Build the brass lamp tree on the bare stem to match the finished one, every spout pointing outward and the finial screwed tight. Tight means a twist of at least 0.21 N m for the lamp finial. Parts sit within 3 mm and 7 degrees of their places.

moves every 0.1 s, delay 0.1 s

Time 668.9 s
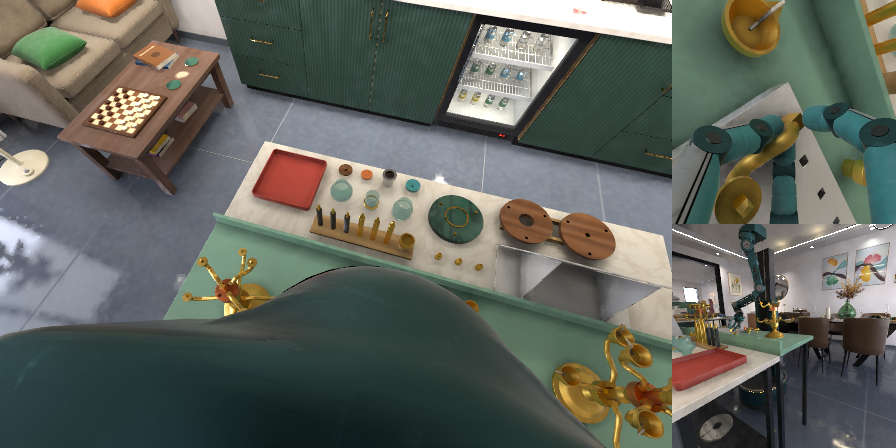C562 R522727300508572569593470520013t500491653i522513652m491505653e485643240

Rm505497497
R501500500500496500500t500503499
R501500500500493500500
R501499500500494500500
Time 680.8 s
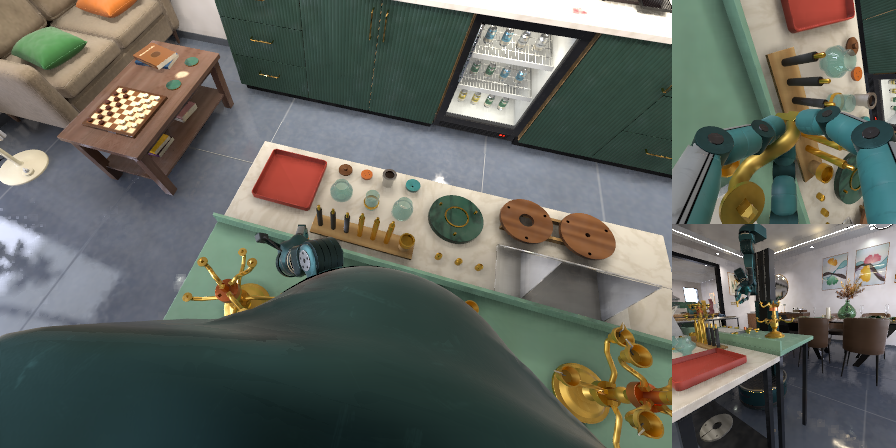C562 R479675328502579561586467539008t500492653i517510652m492505653e505644238

R495497501
hold
hold
R500499500
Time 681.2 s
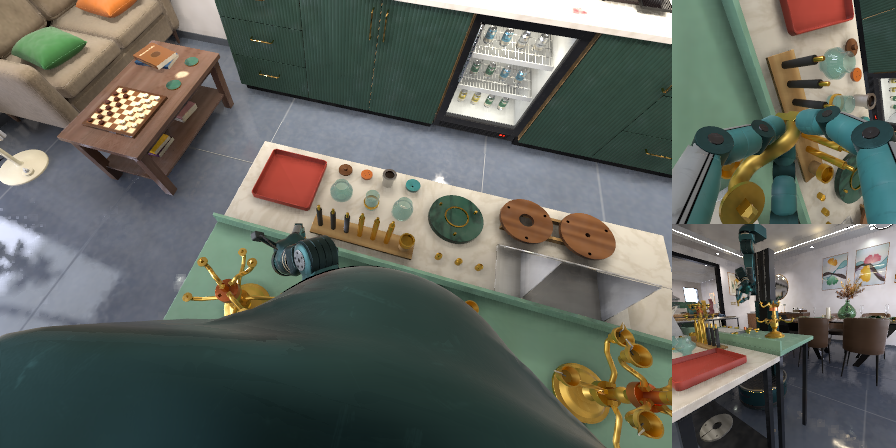C562 R477674329503579561586467538008t500492653i517510652m492505653e505644239

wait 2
R498498500
R496497500500501500500
R495497500
R494496500
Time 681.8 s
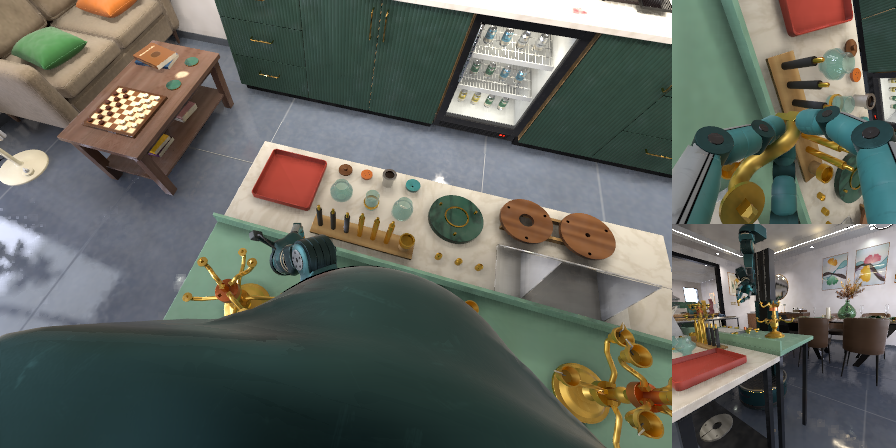C562 R476673329504579561587467537008t500492653i517510652m492505653e505644240

R492495500500501500500
R490494500
R488494500500502500500
R487493499
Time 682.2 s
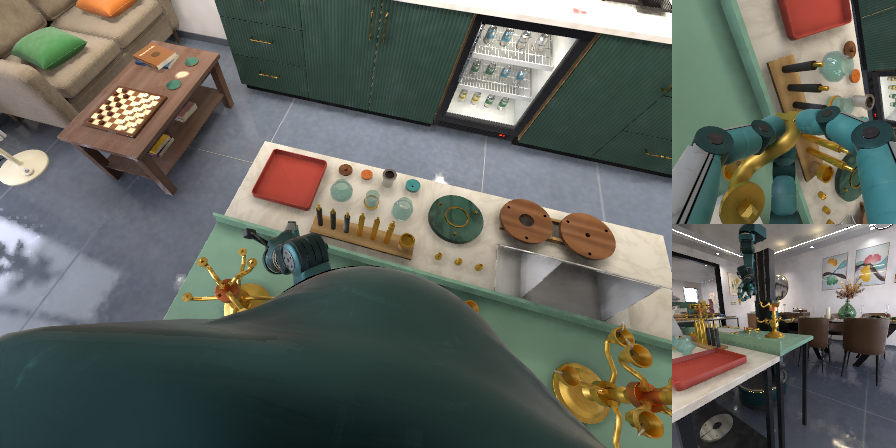C562 R472671329505579561587467536008t500492653i517510652m492505653e505645242

R485492499500502501500
R483492498500502501500
R481491497500503500500
R480491497500504500500
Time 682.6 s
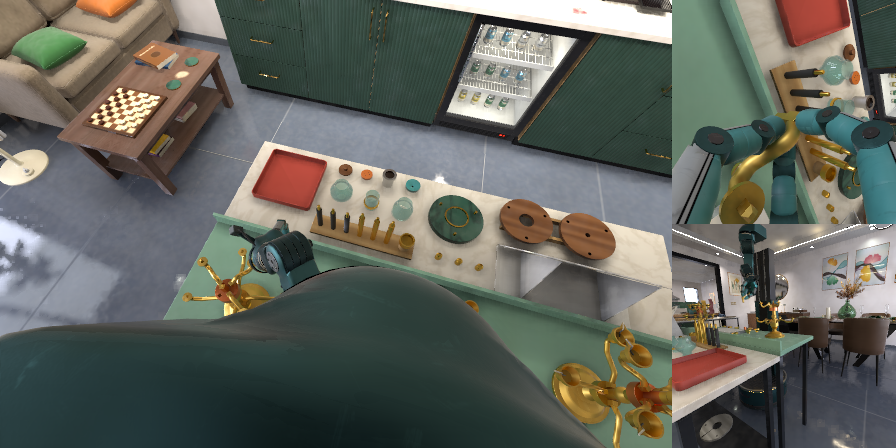C562 R466668328506579561588467533008t500492653i517510652m492505653e505645245

R479490496500504500500
R478490494500504501500
R477490493500505501500
R477491493500506500500
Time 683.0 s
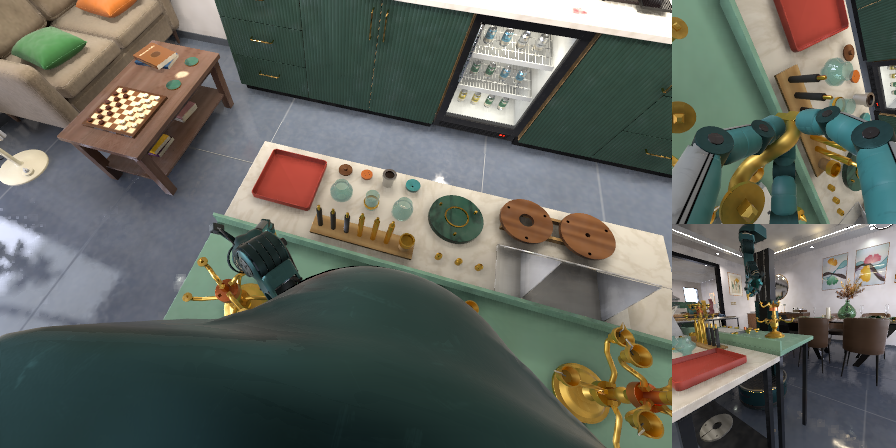C562 R457664326510579561590467528008t500492653i517510652m492505653e502645249

R477491492500506500500
R477492490500506500500
R477493489500507500500
R477493489499507500500
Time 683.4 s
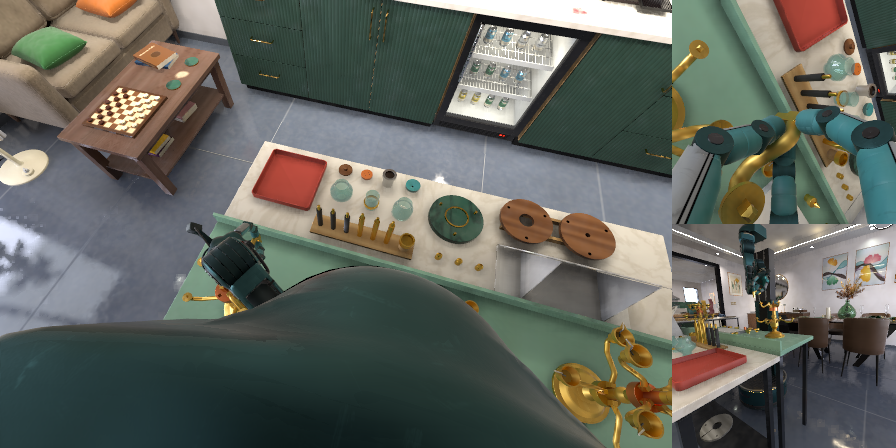C562 R448661323516579560592467519008t500492653i517510652m492505653e498645253

R478494488499507501500
R480494487500508500500
R481495486500508500500
R482495486500508500500
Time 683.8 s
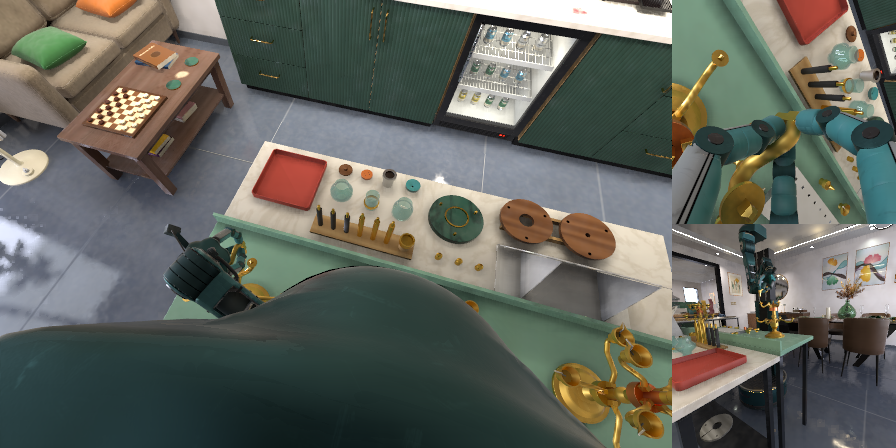C562 R438658317523579557594467508008t500492653i517510652m492505653e489643257

R483495485500509500500
R484495484500509499500
R484496484500509499500
R485496484500508499500
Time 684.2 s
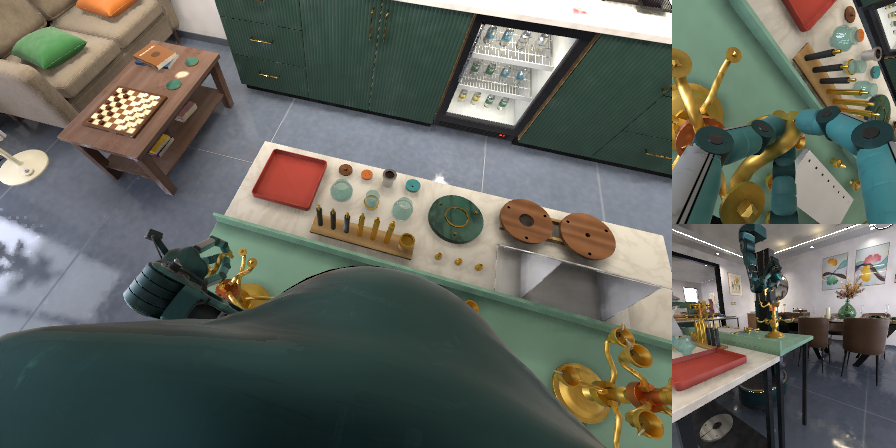C562 R432657311530579554594466497008t500492653i517510652m492505653e483642257

R486497484501508499500
R487497483501508500500
R487497483501508500500
R488498484502508499500
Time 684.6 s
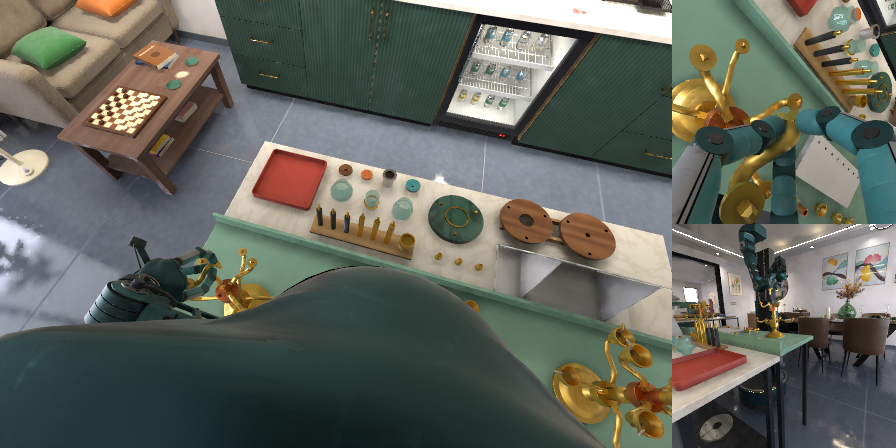C562 R427656304537578551593466486008t500492653i517510652m492505653e476640257

R489498486502507499500
R491498486502506500500
R492497487501506500500
R493497488502505500500
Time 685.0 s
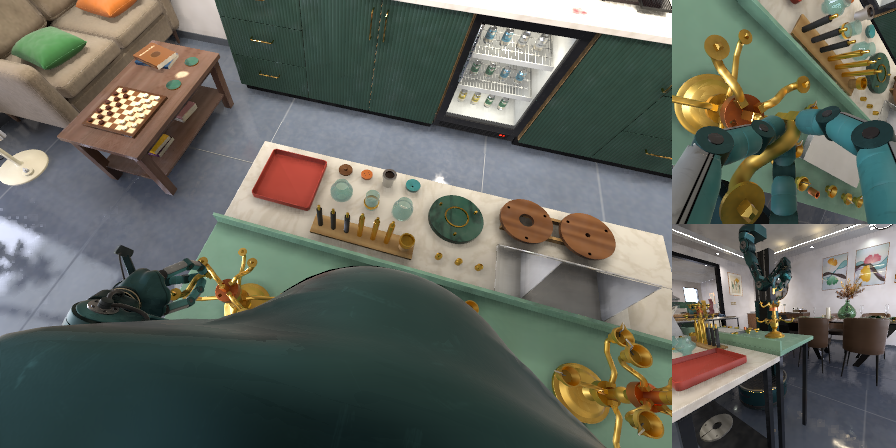C562 R423655298542576550591465475008t500492653i517510652m492505653e471638255

R493498490502504500500
R494499491501504500500
R495499493501503500500
R496499494501503500500
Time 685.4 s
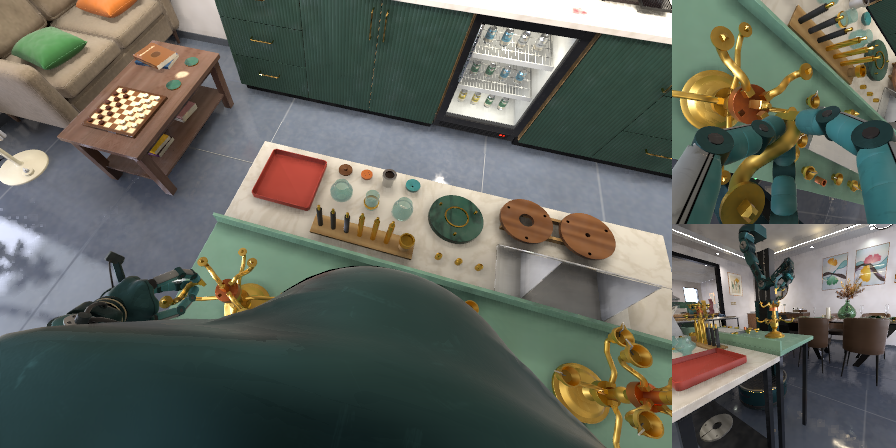C562 R420654294546575548589466469008t500492653i517510652m492505653e467637253

R497499495501502500500
R497499495501502501500
R499499497
hold
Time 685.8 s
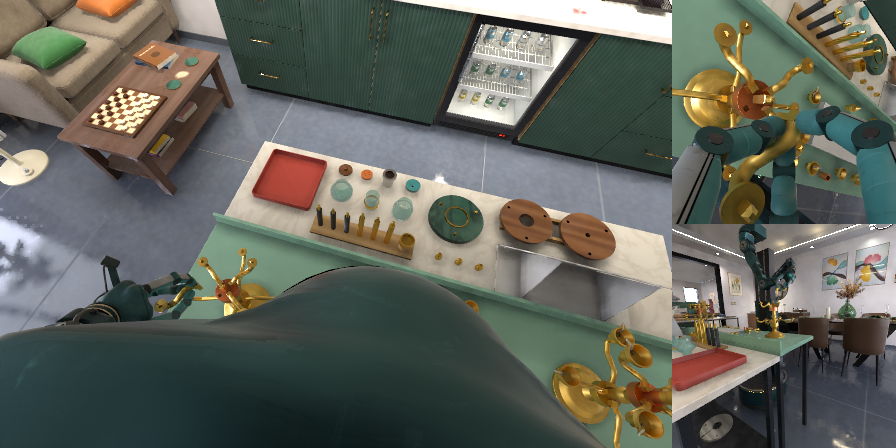C562 R419654292547574548588467466008t500492653i517510652m492505653e465636252

hold
hold
R500502500
R500508500e499508500
R500516499e499517500
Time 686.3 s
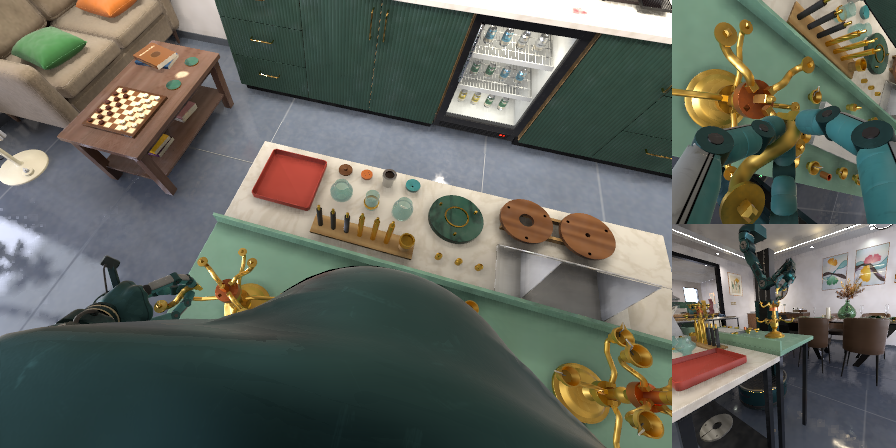C562 R419654292547574548588467466008t500492653i517510652m492505653e466636252

R500523500e499523500
R500527500e501523500
R500526500e501522500
R500523500e500521500
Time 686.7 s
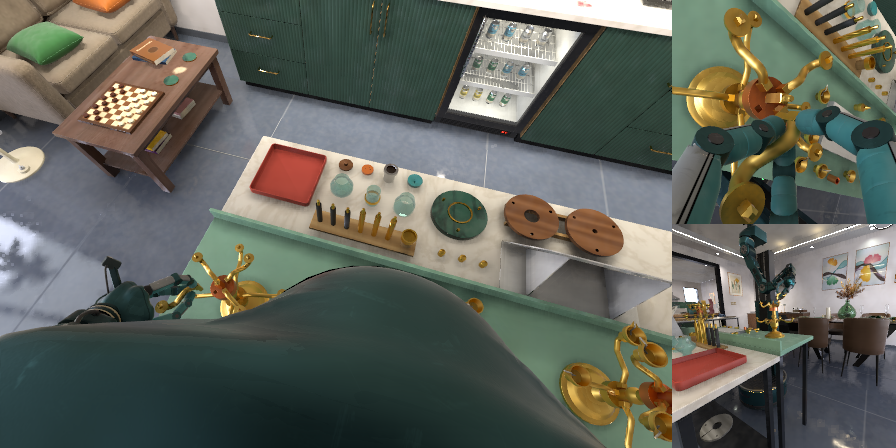C562 R419656292547574548588467466008t500492653i517510652m492505653e466635252

R500520500e499521500
R501518500e499521500
R500513500e497520500
R500506500
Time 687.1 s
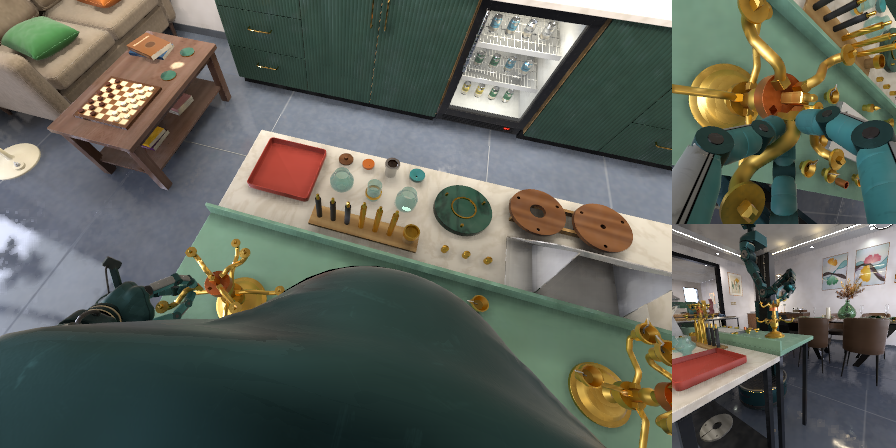C562 R419655292547574548588467466008t500492653i517510652m492505653e466635252

hold
hold
hold
hold
R501501500500500499500
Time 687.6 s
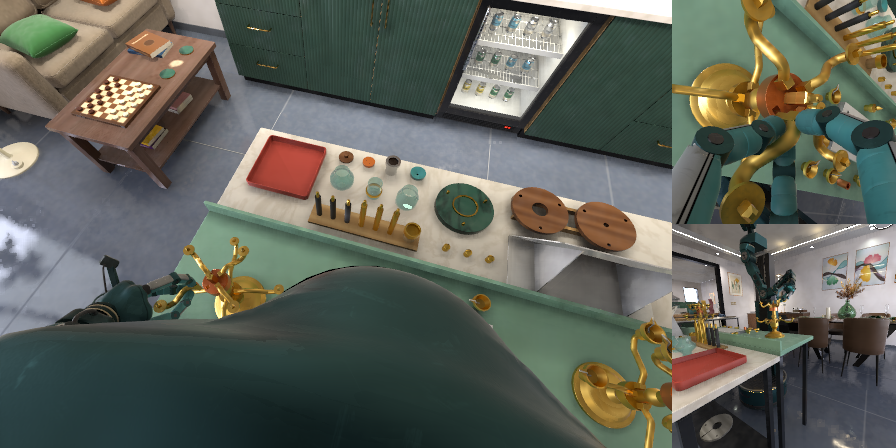C562 R419654292547574548588467466008t500492653i517510652m492505653e465636252

R502503501
R503504503
R503504504
R503504503
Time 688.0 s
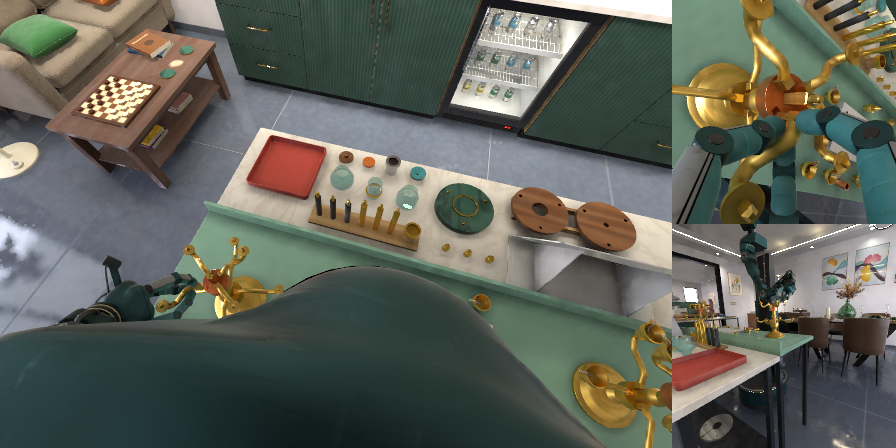C562 R419655293547574548588466466008t500492653i517510652m492505653e466636252

R503504503499500500500
R502504502
R501502502
R501501501
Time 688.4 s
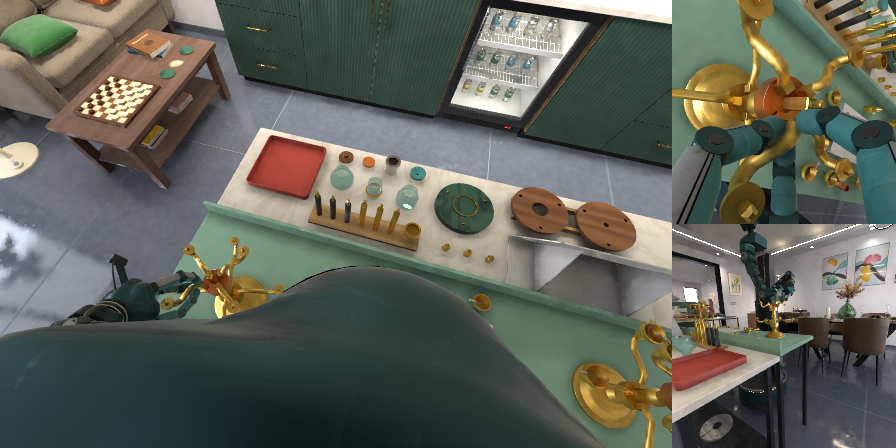C562 R420657294548574548588466466008t500492653i517510652m492505653e467637253

R501500500
hold
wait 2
R500501500
R500502499
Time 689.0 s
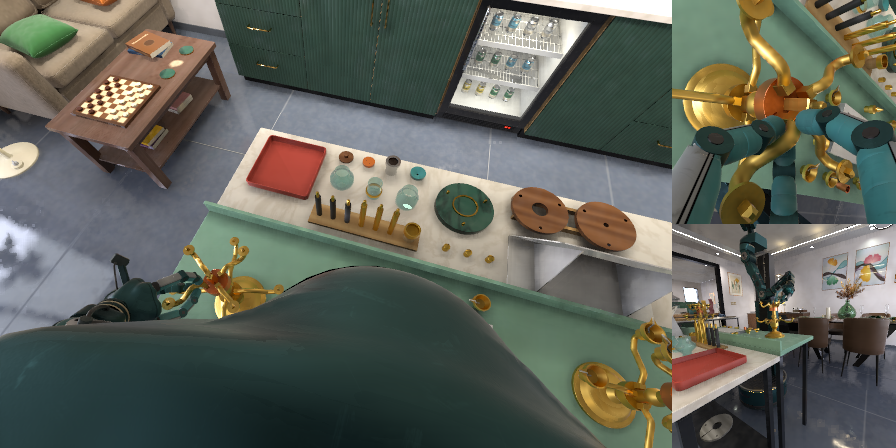C562 R421657294548574548588466466008t500492653i517510652m492505653e468637253

R500503499
R500502499
R500502500
R500503499
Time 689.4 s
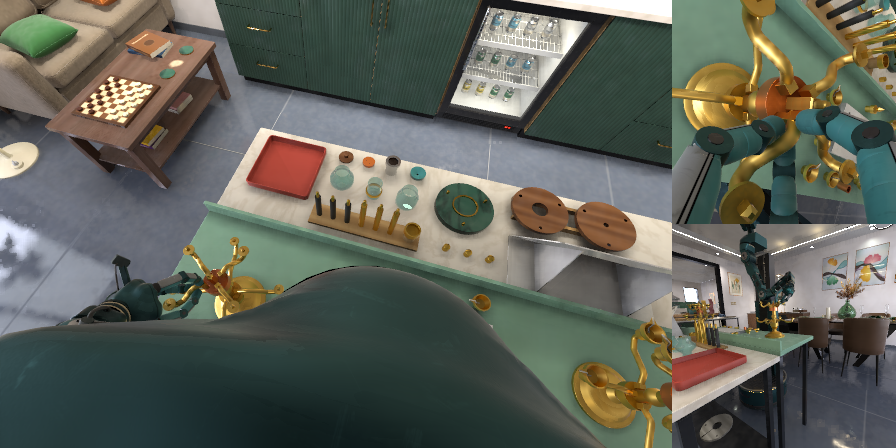C562 R421658294548574548587466466008t500492653i517510652m492505653e468637253

Rt500499500i500500501m501499500
Rt500499499m502499499
Rm503498499
Rm504498498
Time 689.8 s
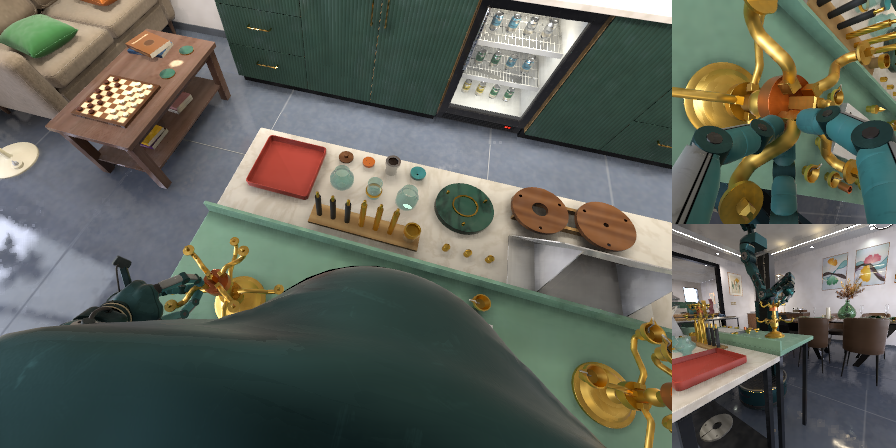C562 R421659294548574548588466466009t500491653i518510653m491505653e468637253

Rt500502499m505497497
Rt500503500
hold
R501501500
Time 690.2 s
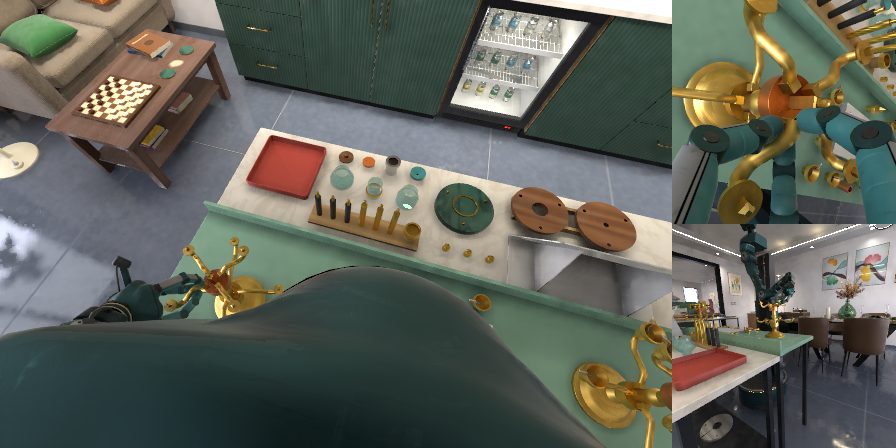C562 R421659294547574548588466466009t500491652i518510653m492505653e468637253

R501502500
R501503501
R500503501
R501503501
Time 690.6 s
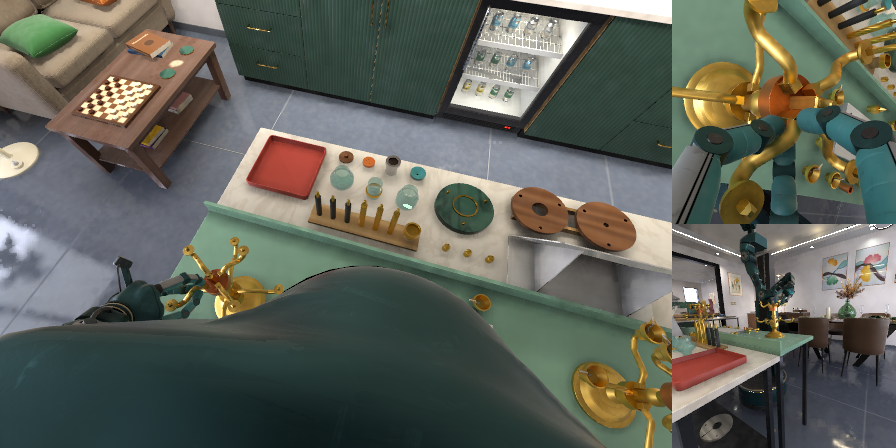C562 R421660294547574548588466466009t500491653i518510653m492504653e469638253

R501503500
R501503500
R500503501
hold
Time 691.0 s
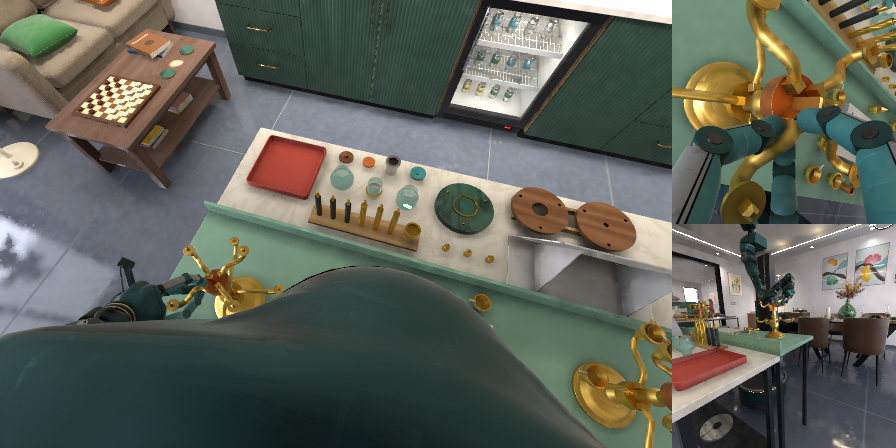C562 R421661294548574548587466466008t500491653i518510653m493504652e469638253

hold
hold
R500501500
R500503500
R501504500
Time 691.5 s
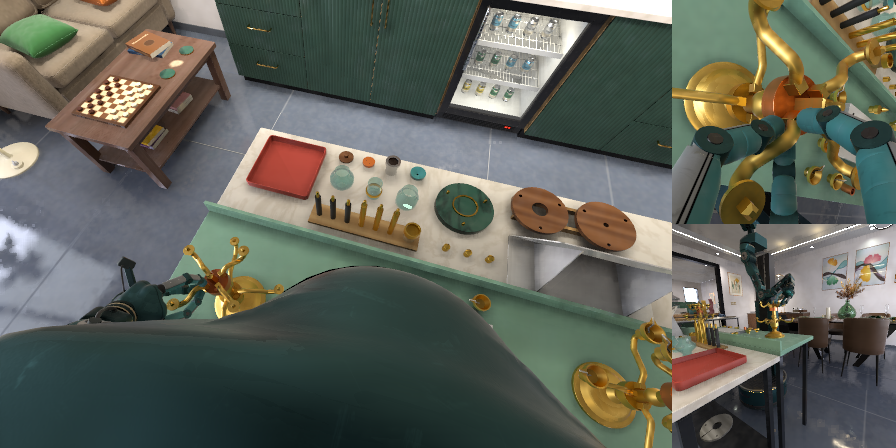C562 R421662294548574548588466466008t500491653i518510653m493504652e469638253

R501504500
hold
Rt500500499m500500501
hold
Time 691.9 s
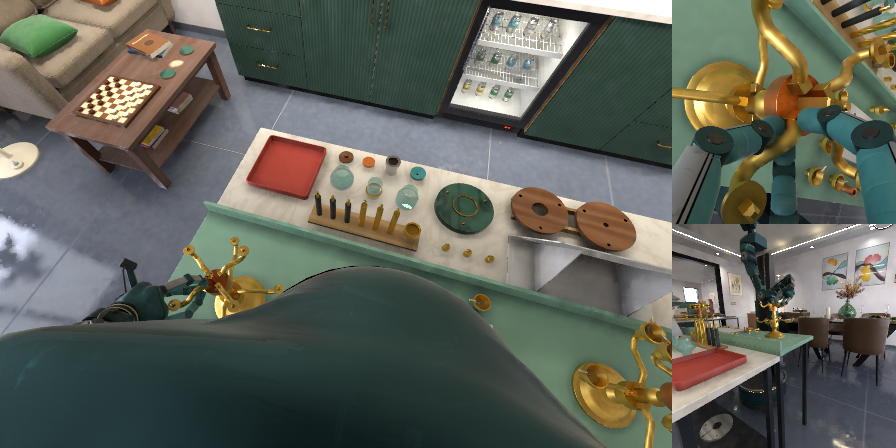C562 R421663294547574548588466466009t500492653i518511653m493504652e470638253

hold
Rt500497499i500500501m497501500
Ri500500501
Rt500497500i499500500
Rt500496500m497501500
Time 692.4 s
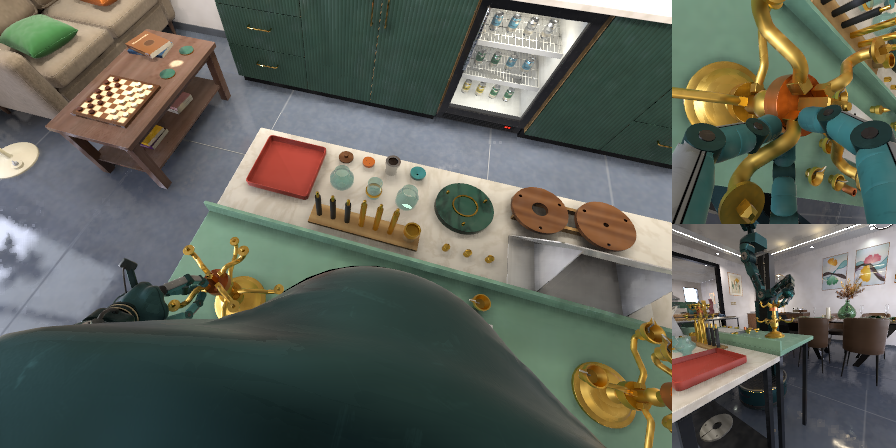C562 R421663294548574548588466466013t500489651i519511654m490506653e470638253

hold
Rt500496500m497501500
Rt500496500m497501500
Rt500496500
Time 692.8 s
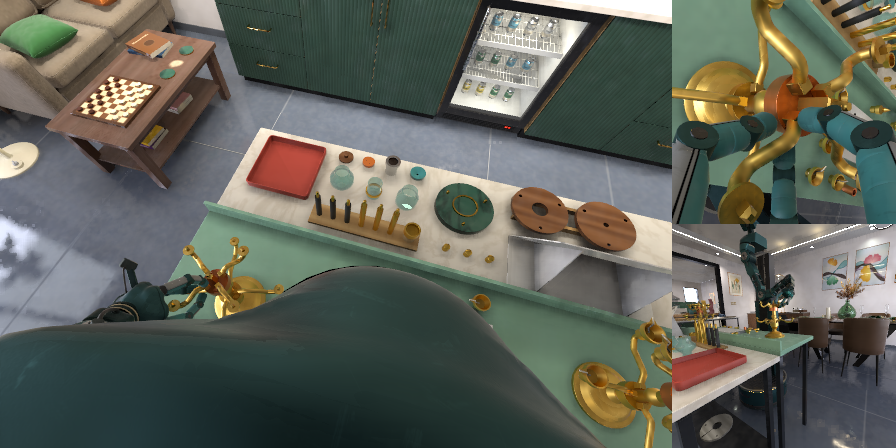C562 R421663294548574548588466466018t500484652i519511654m488507653e470638253

Rt500495501m497501500
Rt500494501
Rt500494501m497501500
Rm497501500
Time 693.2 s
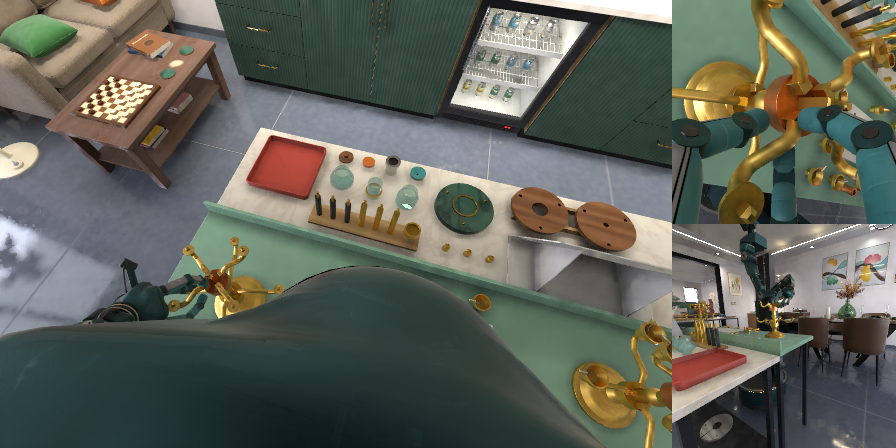C562 R421663294548574548588466466024t500477653i519511654m485509653e470638253

hold
R500499500m497501500
R500498500m497502500
R499496499m497502500
R499495499
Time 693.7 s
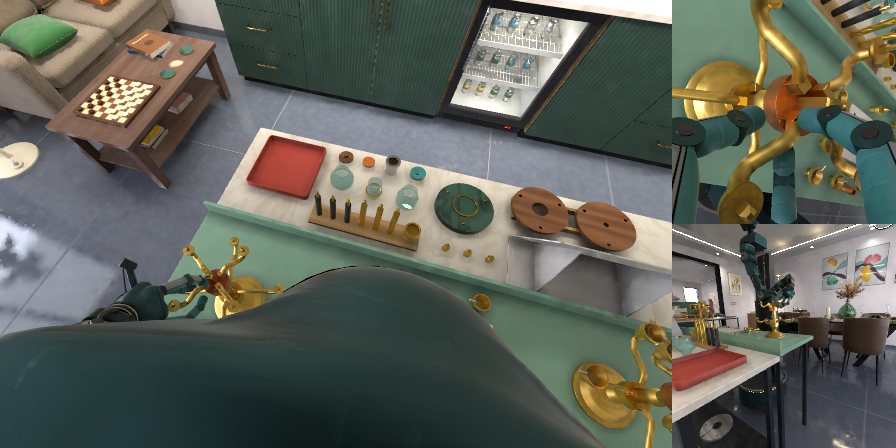C562 R421663294548574548588466466028t500475653i519511654m482511653e470638253

R499494499m498501500
R499494499
R499494499
R499495499
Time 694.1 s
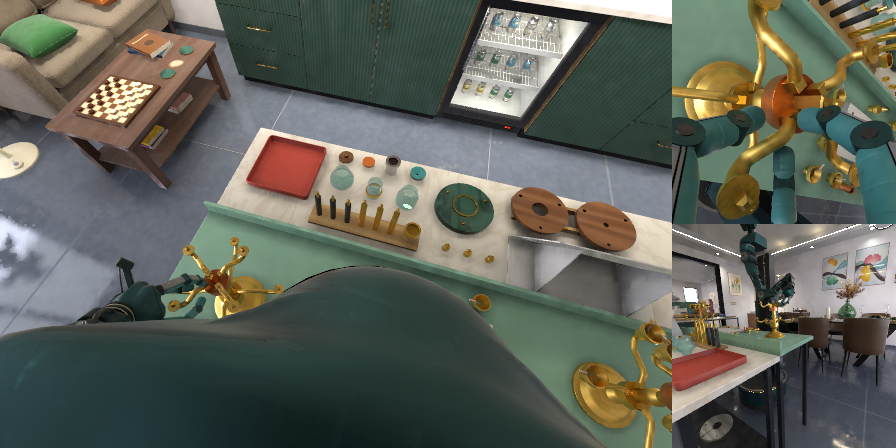C562 R421660294547574548588466466030t500475653i518511654m479512653e469638253

R499495498m499501500
R499495498
R499494499
R499493499
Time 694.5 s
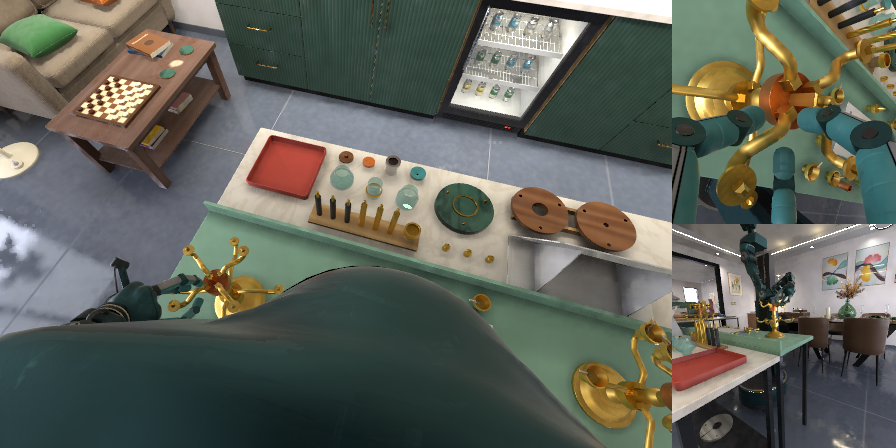C562 R420658293547574548588466466031t500475653i518511654m478513653e468637252

R498492499
R498491498
R498491498
R498491498
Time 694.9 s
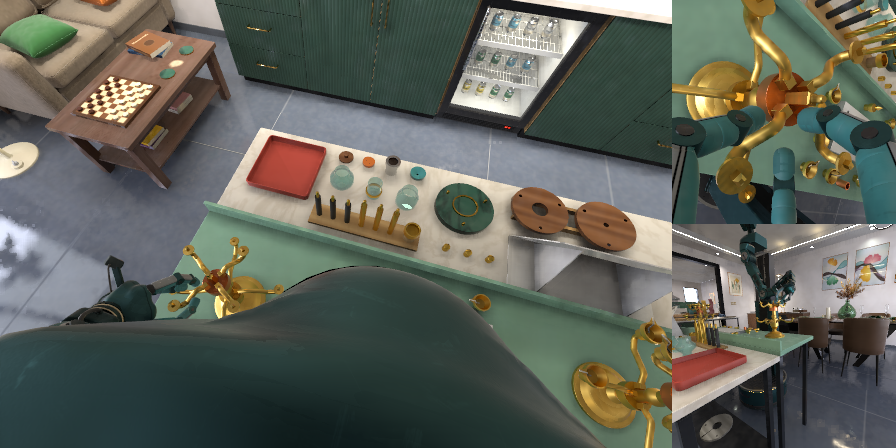C562 R419655292547574548588466466031t500475653i518511654m478513653e466636252

R498493498
R498494498
hold
hold
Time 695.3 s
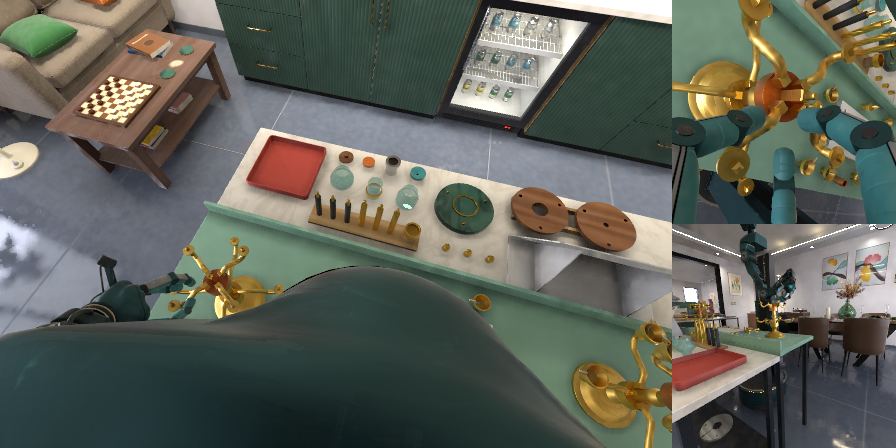C562 R419652292547574548588466466031t500475653i518511654m478513653e464636252

R501500500500500499500
hold
R500500500
hold
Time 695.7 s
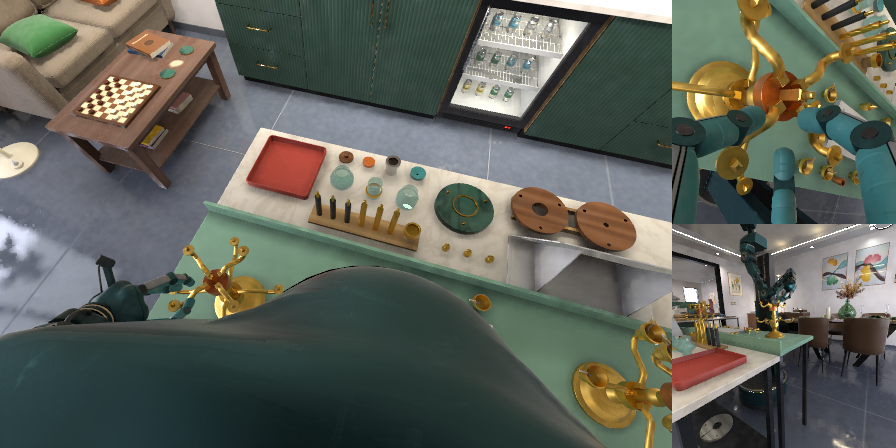C562 R419652292548574548587465466031t500475653i518511654m478513653e464635252

R500499500i504502499
R498495498t500498500i505503499m498501500
R497490496i505503499m498501499
R496487496500500501500
R497486497500500503500
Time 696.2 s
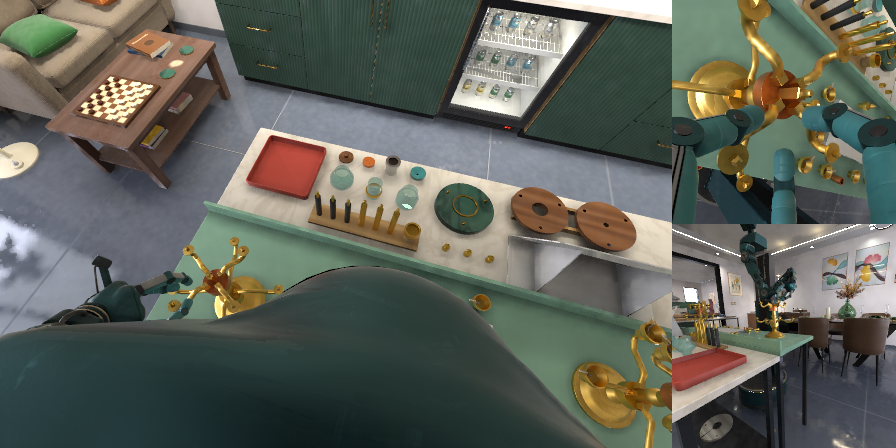C562 R418650291548574548587465466036t500473653i522513653m477513653e462635252

R498488500499500505500
R501489504498500508500
R507489510498500511500
R514489516498502514500
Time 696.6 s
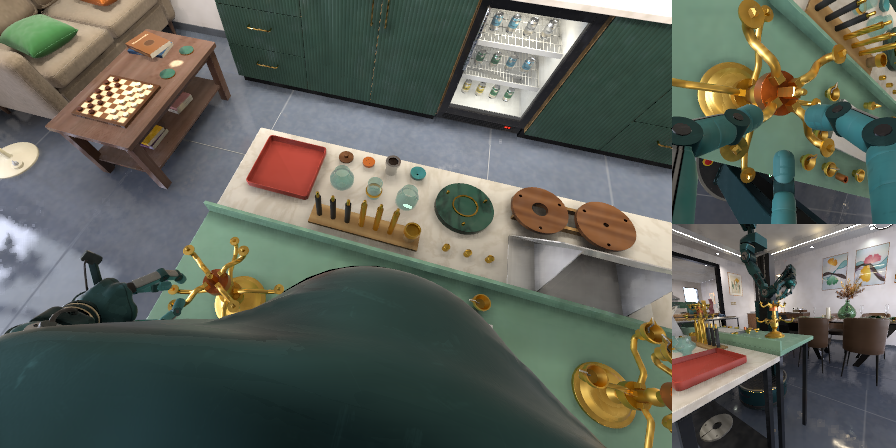C562 R417645291542578547590471467038t500473653i524514652m476514652e461634253

R524490524498504514500
R533492531498506513500
R539496535498507510500
R541500534498508507500
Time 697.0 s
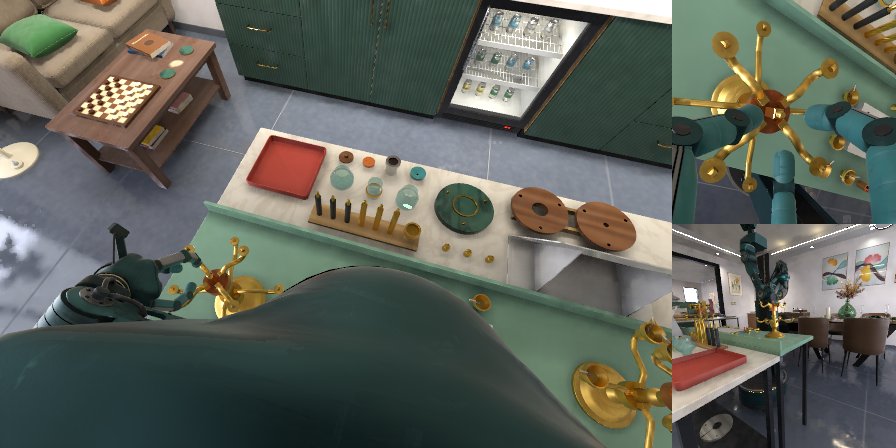C562 R426641300529586543592488463038t500473653i524514652m476514652e469637257

R544504530497508505500
R545508526497508503500
R547512521496508501500
R548514517495508499500
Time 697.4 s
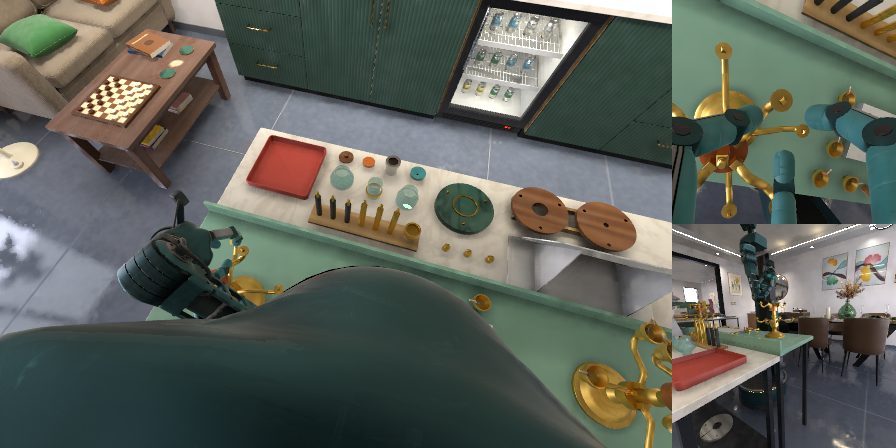C562 R443643312525590536588494453038t500473653i524514652m476514652e480641262

R549516513494507499500
R548518511493506499500
R548519506492506499500
R547520500491507499500
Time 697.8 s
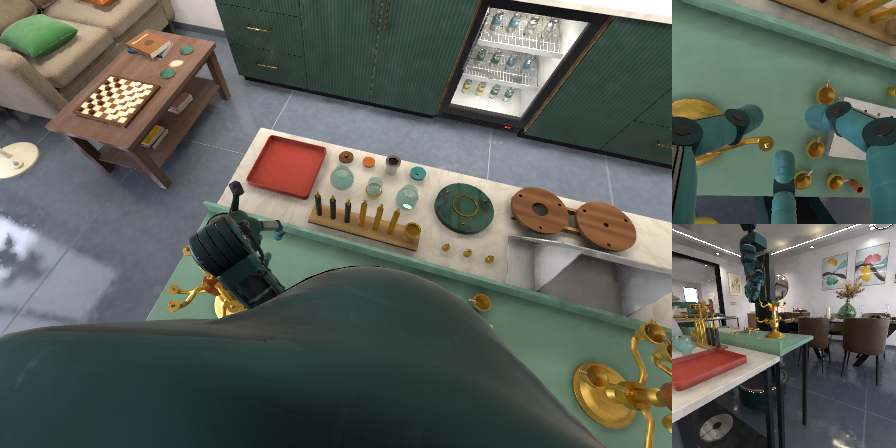C562 R463649318529592525583489445038t500473653i524514652m476514652e491643261

R547521495491507500500
R546521493491508501500
R545522489491508503500
R544522485491509504500
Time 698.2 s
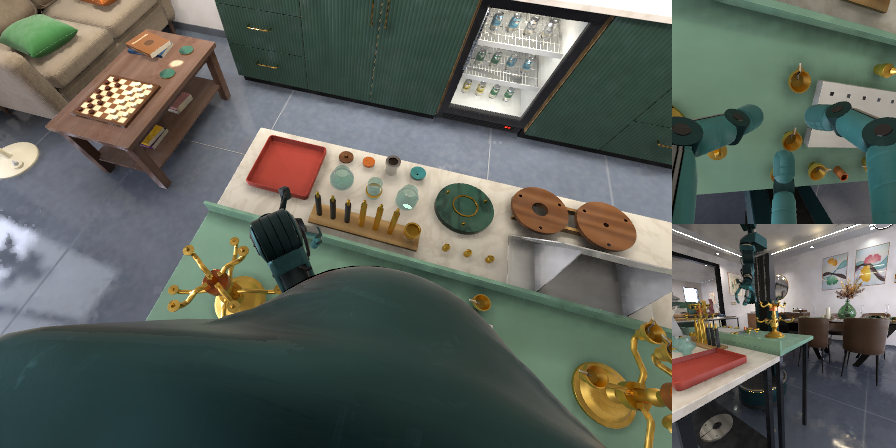C562 R483658316530595510577482439038t500473653i524514652m476514652e499645256

R544521481491510504500
R545520479492511504500
R544519475493512505500
R541518473494514506500
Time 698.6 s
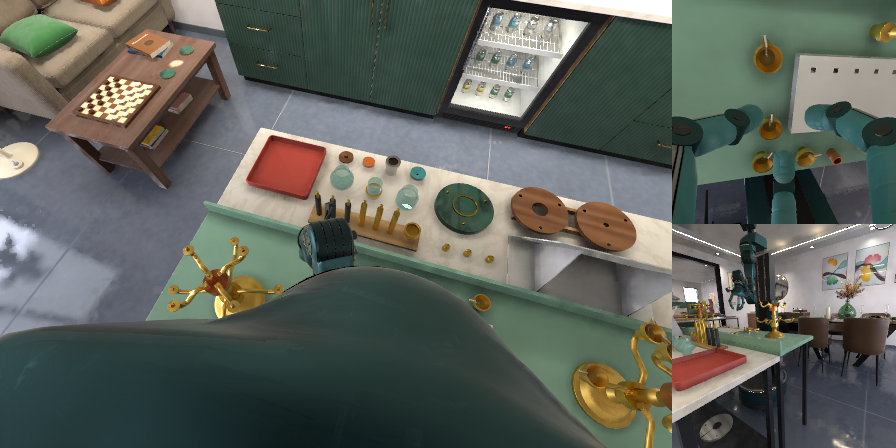C562 R501667309524597494569479431038t500473653i524514652m476514652e503645246

R537517471494515507500
R534516470495516506500
R531514469497516505500
R527513468498517505500
